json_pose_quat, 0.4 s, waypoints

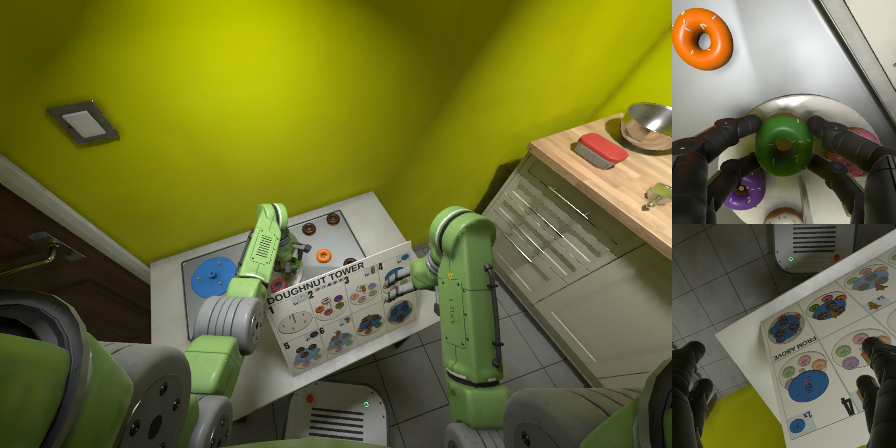R 349 -172 280, 0 0 -100, 0 100 0, 126, tips 18 -74 147, 18 74 147, -18 74 147, -18 -74 147. L 507 194 63, -2 -8 -100, -98 19 0, 36, tips 19 26 146, 18 -26 146, -18 -26 146, -18 28 146. Base. Camera 105 6 881, 58 5 -81, 8 -100 0
{"right": {"position": [0.349, -0.172, 0.280], "rotation": [0.001, 0.000, -1.000, 0.000], "gripper": 0.126, "thumb": [0.018, -0.074, 0.147], "index": [0.018, 0.074, 0.147], "middle": [-0.018, 0.074, 0.147], "ring": [-0.018, -0.074, 0.147]}, "left": {"position": [0.507, 0.194, 0.063], "rotation": [0.032, 0.636, -0.770, 0.026], "gripper": 0.036, "thumb": [0.019, 0.026, 0.146], "index": [0.018, -0.026, 0.146], "middle": [-0.018, -0.026, 0.146], "ring": [-0.018, 0.028, 0.146]}, "base": [0.000, 0.000, 0.000]}

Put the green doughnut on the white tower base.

{"left": {"position": [0.507, 0.193, 0.058], "rotation": [0.033, 0.636, -0.770, 0.025], "gripper": 0.033, "thumb": [0.019, 0.024, 0.146], "index": [0.018, -0.024, 0.146], "middle": [-0.018, -0.023, 0.146], "ring": [-0.018, 0.024, 0.146]}}
